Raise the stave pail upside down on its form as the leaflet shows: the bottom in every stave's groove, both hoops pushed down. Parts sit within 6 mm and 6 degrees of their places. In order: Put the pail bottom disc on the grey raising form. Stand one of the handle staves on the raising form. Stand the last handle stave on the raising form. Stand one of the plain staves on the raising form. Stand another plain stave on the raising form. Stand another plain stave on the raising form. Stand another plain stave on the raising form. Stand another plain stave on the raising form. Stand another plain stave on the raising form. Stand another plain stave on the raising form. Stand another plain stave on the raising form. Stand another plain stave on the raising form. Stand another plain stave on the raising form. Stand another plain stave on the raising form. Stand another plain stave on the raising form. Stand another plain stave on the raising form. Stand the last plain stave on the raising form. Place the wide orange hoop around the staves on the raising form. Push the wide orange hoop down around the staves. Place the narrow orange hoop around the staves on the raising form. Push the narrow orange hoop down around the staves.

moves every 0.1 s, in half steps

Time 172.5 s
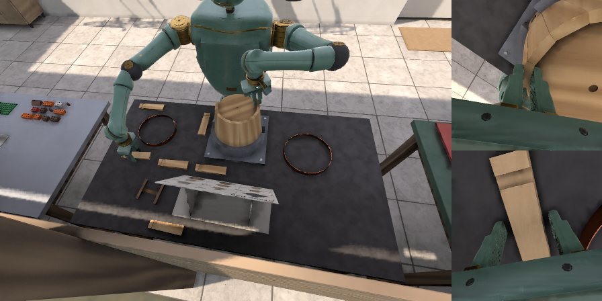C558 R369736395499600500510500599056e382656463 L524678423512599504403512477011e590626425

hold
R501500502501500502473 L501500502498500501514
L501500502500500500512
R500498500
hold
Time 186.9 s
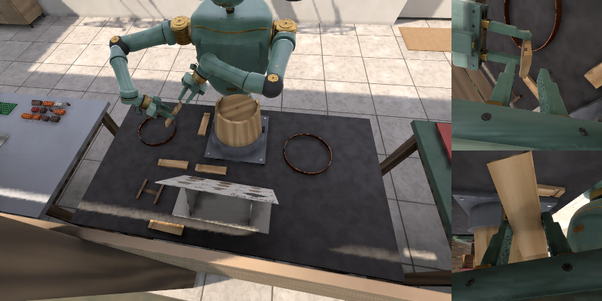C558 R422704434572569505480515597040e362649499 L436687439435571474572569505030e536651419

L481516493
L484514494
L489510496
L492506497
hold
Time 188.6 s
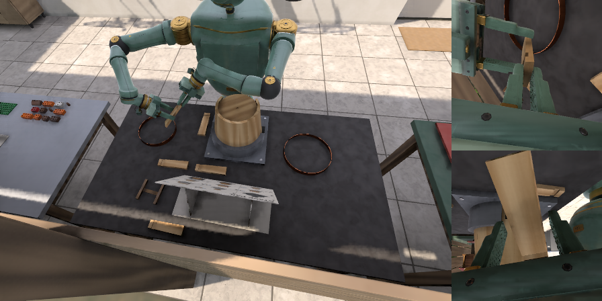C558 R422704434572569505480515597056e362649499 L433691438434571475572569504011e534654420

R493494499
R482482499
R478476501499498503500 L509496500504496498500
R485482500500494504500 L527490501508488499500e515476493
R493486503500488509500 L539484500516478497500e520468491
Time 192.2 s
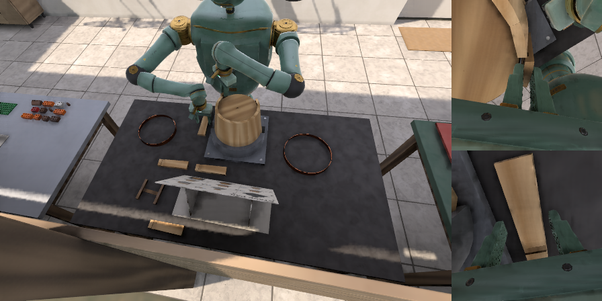C558 R456732440500600499402500518056e388660458 L488678438494600508444490582011e556649416

R499522503 L505504491503498501500
R500514500 L504502494
R500508500 L503500497503500503500
hold
R501500502
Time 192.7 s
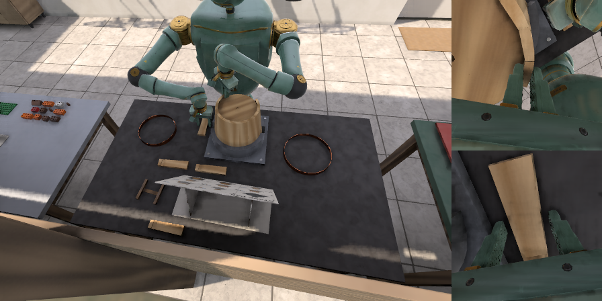C558 R456735440500600499402500518056e388663459 L489678437492599510444488582011e558651416

hold
hold
hold
R500498500500500500473 L501500502500500500514
L501500502500500500512
hold
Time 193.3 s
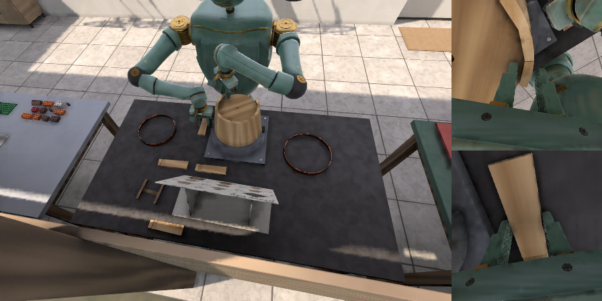C558 R456735440500600499402500518040e388663459 L489679437492599510444488582023e558651416

hold
R501492502 L500492500
R501476502 L502476499
R500460500502506495500 L501466497499498503507
R499446498506516489500 L497468497494496507500
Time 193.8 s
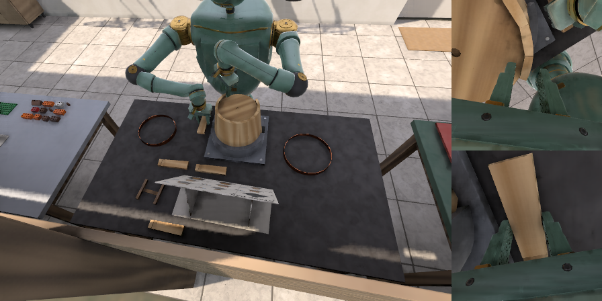C558 R456729440503600500402502521040e387660459 L489673436491599509443487581030e558648416

R499438494511526480500 L485468496489492514500
R499434487514536472500 L468464493487488524500
R494434481513542466500 L451458489485486529500
R490434474512542464500 L441454485483486530500e474504501
R486432469509542463500 L438452480485486529500e472494502
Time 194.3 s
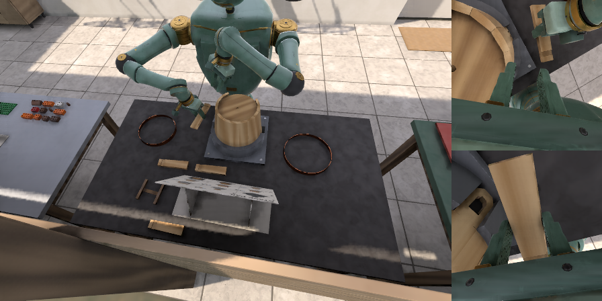C558 R454711435532595505420524554040e376653469 L477663433468595493437484576030e554647416

R483428464505542463500 L440452474486488526500e478482501
R479426459502542462500 L445450470487490525500e478482501
R473424455500544461500 L448448467489492525500e477488502
R470424452496544462500 L449448466490492522500e481486502
R470422452492542464500 L453448464490492522500e484480503
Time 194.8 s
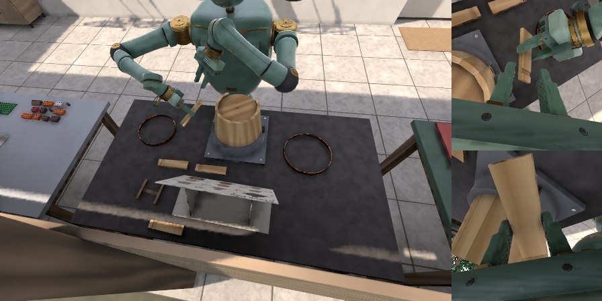C558 R447691423562577486460546579040e367650485 L462649424450584480434478572030e548642417

R467420451490542463500 L454450462490492522500e490480502
R462418451486542465500 L456454461493492523500
R461416452484544465500 L458460462493492523500
R461416452482544466500 L463470466492494521500e494500501
R461418454479542468500 L467482471491494519500
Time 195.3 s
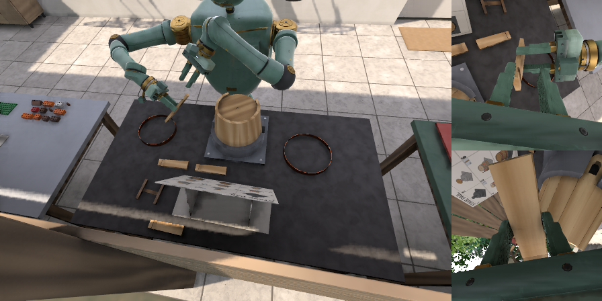C558 R436668410570551449511563577040e362648499 L451638414436571471435470570030e545640417

R462420456476542471500 L474492477495494518500e502508499
R469432466479534479500 L481500487497496512500e502508499
R480450476488518488500 L488502492497498508500e506504499
R490472487494508496500 L492504497498498505500e506502499
R496488495497502499500
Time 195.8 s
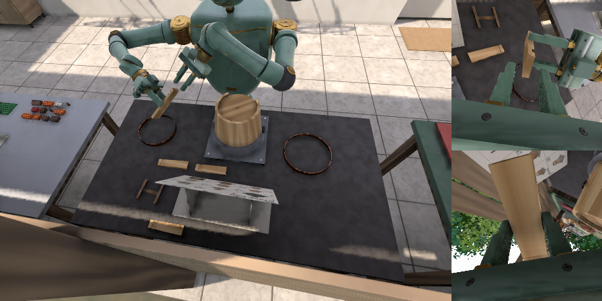C558 R430655402563534430534569564040e361646504 L447639411431565467435466568030e545641417

L501500502
hold
hold
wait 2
B500498505
B499494513
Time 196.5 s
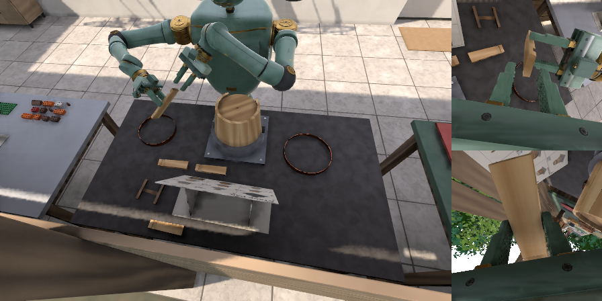C558 R430655402564534431534569564040e361646504 L447639410431565467435466568030e545641417

B499490522
B499486531
B498482540
B498479549
B498476555
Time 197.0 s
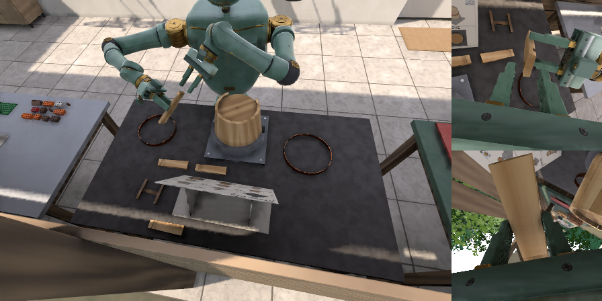C558 R439655396572534440525569568040e357646488 L455639406436565458427466559030e551641426

B498473562
B498470569
B498468573
B498466576
B498465580
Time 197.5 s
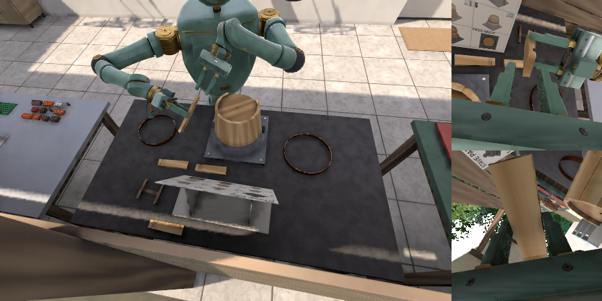C558 R458655387585534460507569573040e356646454 L471639401449565443414466538030e559641445

B499465581
B499464581
B498465580
B498466578
B498467576
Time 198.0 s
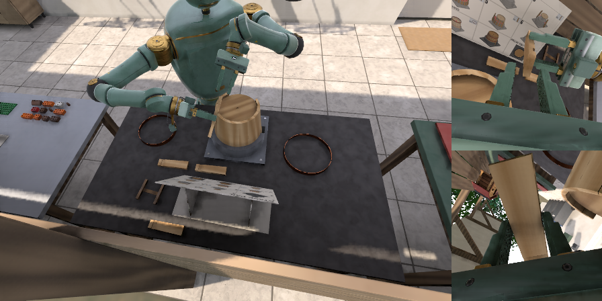C558 R483655383593534488484569571040e365646416 L491639400469565430407466510030e562641469

B498469572
B498471567
B498473561
B498475555
B498479547
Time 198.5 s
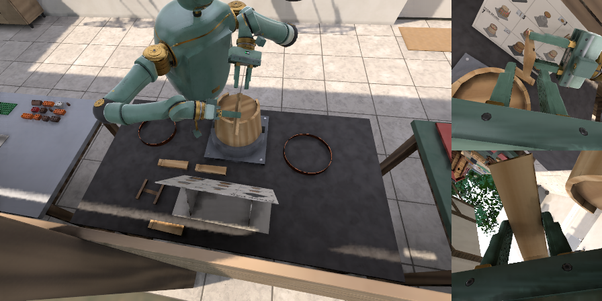C558 R504655386593534511468569565040e381646389 L507639404487565425407466487030e559641488

B499483539
B499487530
B499491521
B499495512
hold
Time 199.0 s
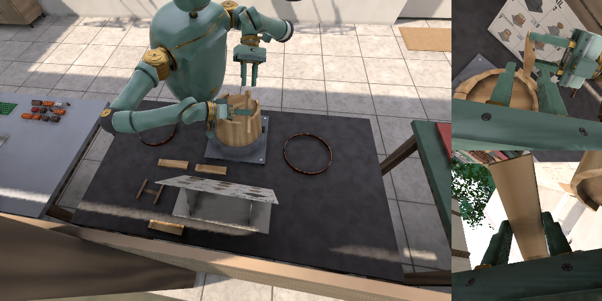C558 R512655388592534521461569562040e389646379 L513639407495565424409466478030e556641496

hold
hold
hold
L496506491499502498500
L494512483498504496500
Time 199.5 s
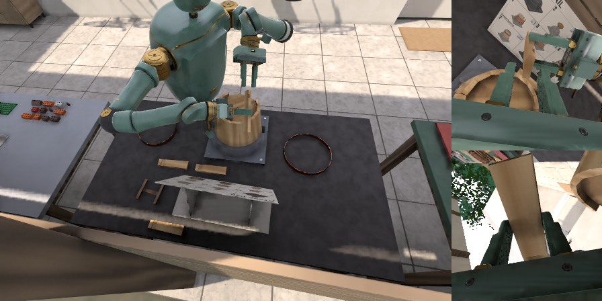C558 R512655388592534521461569561040e389646379 L513640406494565424408467479030e556641495

L495516480
L498514481
L498510486499500498500
L497506493
L499502498500500500500
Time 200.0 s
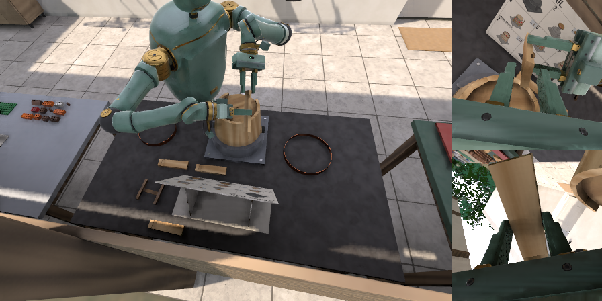C558 R512655388592534521461569562040e389646379 L512643402495564424407468480030e554643493

hold
hold
L500498500500500500470
hold
hold
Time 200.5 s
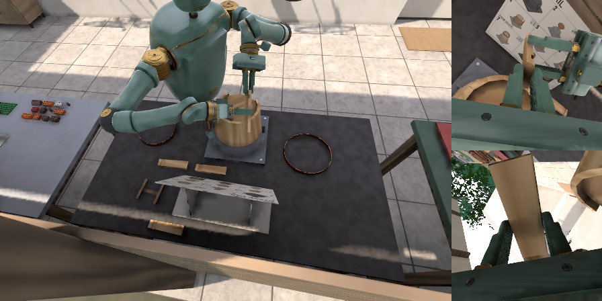C558 R512655388592534521461569562040e389646379 L512643402494565424408468479011e554643493

hold
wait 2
R500500500500500500524
hold
R499498503
R499498503
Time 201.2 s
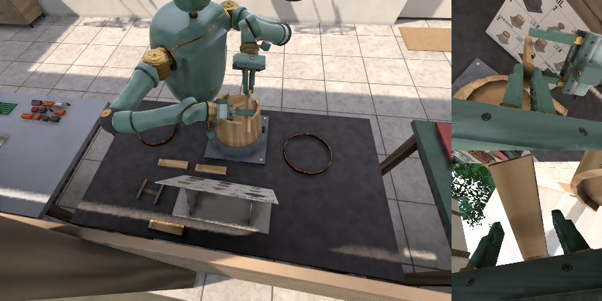C558 R512655388592534521461568562064e389646379 L512643402494565424408468479011e554643493

R491496500
R476490496
R462490493496496506500 L499500503
R452494495489486514500 L501502506
R437498496483476521500 L507506510502500499500
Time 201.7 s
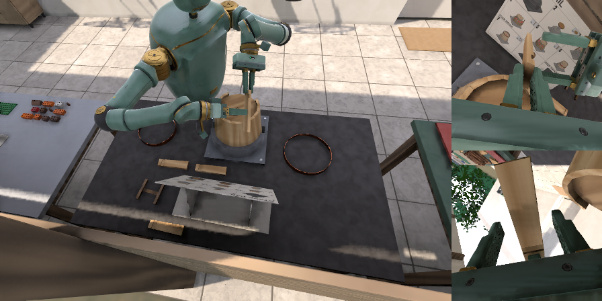C558 R504653387589539523455569557064e384644381 L512643402494565424408468480011e554643493

R413504491477468528500 L512510512505498498500
R393510487473464528500 L517510512510496498500
R385514480472466526500 L524508513516494497500
R387520474475470522500 L536510517523492496500
R392524470476472520500 L546510519527492497500
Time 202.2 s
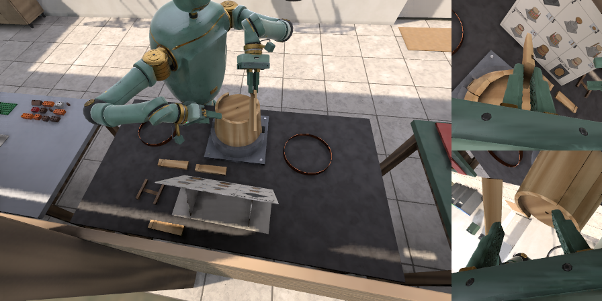C558 R477656382569564534428564525064e373642387 L519646405499573432408473472011e556639495

R394528465475474518500 L549508522527492497500
R396532459474474516500 L548510524527490497500
R397536457476474515500 L542514529530490498500
R402540452475476513500 L536518536530490498500
R406544448475478512500e477502522 L529526540528490498500
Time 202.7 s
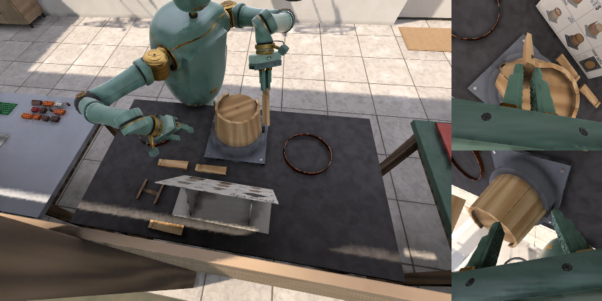C558 R449665371551580531417556493064e364640395 L531650413506589454410484458011e556630498

R409548445475478512500 L520532544528490498500
R415550438474478510500 L510536546528492498500
R420554435475478509500 L503538545526492499500
R424558434475478507500 L496540544524492500500
R428560429473478508500 L490538540522492501500
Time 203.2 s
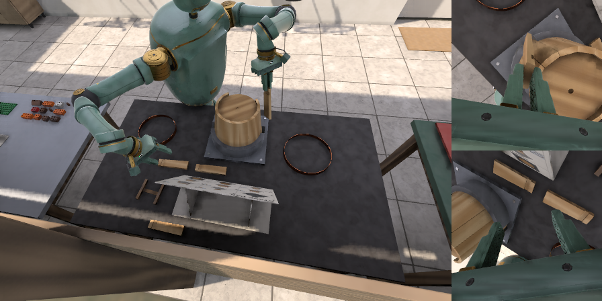C558 R426679355540589521418545464064e360640399 L533661425509597478414496449011e557628499

R436562426472478506500 L487536534520494500500
R442566421471478504500e506514493 L485534529518494501500
R449568418470478502500e510516489 L485532524516494502500
R459570415468476501500 L484528523514496502500
R470574415468476501500 L484526518514496502500
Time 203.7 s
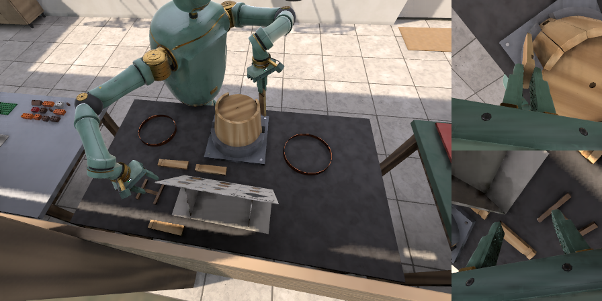C558 R412697334534594506428530437064e363643396 L529670432509599494417504444011e557630498

R481574414467476500500 L486522513513496501500
R493574413465474496500 L487518510512496501500
R508574415463474495500 L488514508510496502500
R528568421462472493500 L491512504507498501500e492512488
R546560431461472491500 L492510501
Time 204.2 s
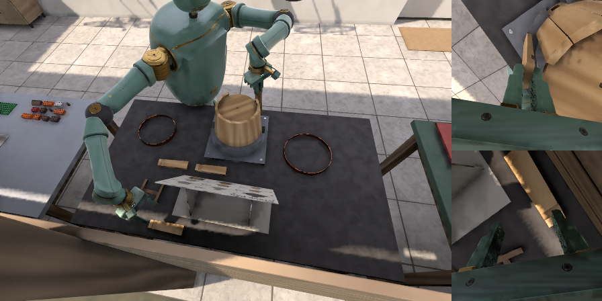C558 R412717312539591488449511415064e375647386 L526675434508600504419509442011e554631495

R549546449468478493500 L494508501
R540530471483488497500 L496504500
R526514486493496499500
hold
hold
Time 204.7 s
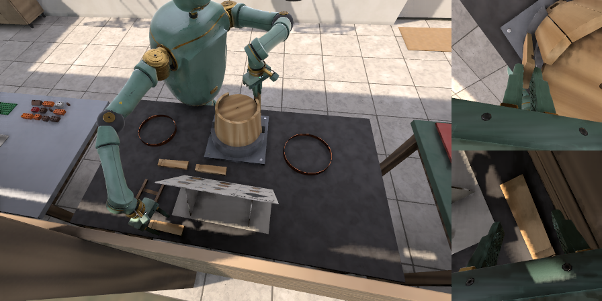C558 R421724304545587480459500409064e384650382 L525676434508600505419509442011e554633494

hold
R502510499 L492506497502496499500
R502522499498500501500 L484510494502492499500
R500530500 L483510492500494500500
R498532501 L486508493
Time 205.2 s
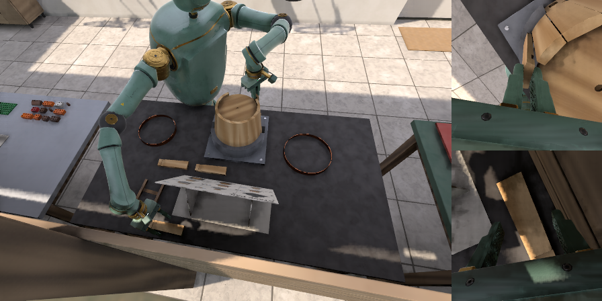C558 R421729304544587479459499409064e385652381 L523678433508600506421510439011e552634492

R500528500 L490504493
R500522500 L493502494501502497500
R500514500 L494502496
R500508500 L495502498501500497500
hold
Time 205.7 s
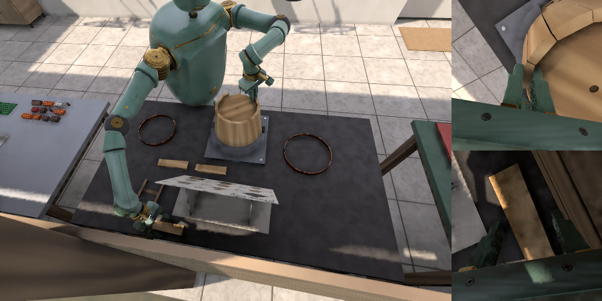C558 R421734304544587479459499409064e388655380 L521679431510599507421512440011e550633490

R500500500
hold
hold
R500498500500500500465 L498500501500500500514
L498500501500500500512
hold
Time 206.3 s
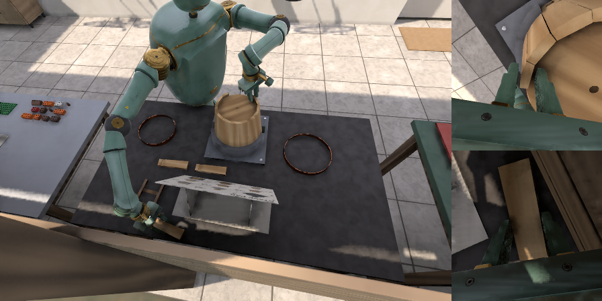C558 R421734304544587479459499409039e388655380 L521679431510599507421512440023e550633490

R499500503
R499498503 L500496500
R499484503e486498504 L498484501
R495468502e475492512 L497472499500502500507
R469460514503504501500 L497470499498510501500
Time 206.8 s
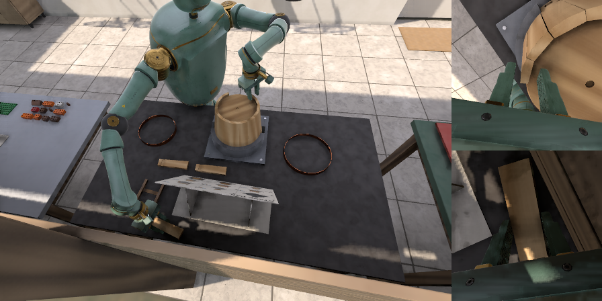C558 R420730304544587479459499409038e385654381 L520675431510599507420512441030e550631490

R443458528507508501500 L498474496497520499500
R429452547515514504500 L499478494497532497500
R427448562521518508500 L500480491496540495500
R433444574524520509500 L503480488496542495500
R445442582527522507500 L503478488497542497500
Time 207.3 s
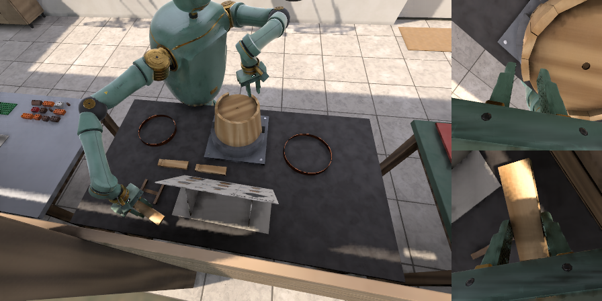C558 R402716319535593486444509418038e367643392 L521669428514599499405513470030e549626490

R459442589527522505500 L503478488498542495500
R472442594528522505500e449464558 L504478485497542493500
R489440597528522505500 L504478485497542493500
R507440598528522503500 L504476485497542493500
R524444597529520500500 L504476485497542493500
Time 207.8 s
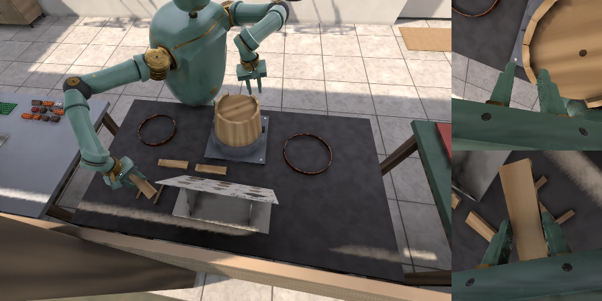C558 R399700344530595501427524436038e354632407 L522663424518598491402519509030e547620491

R539444592529520500500 L505476487497542493500
R554448585527520501500e499478512 L503474488499540492500e498488505
R567450579526518499500e500476511 L504472489498540490500
R577454573524518496500 L502472490499542487500
R583458568523518496500 L504472494499542487500
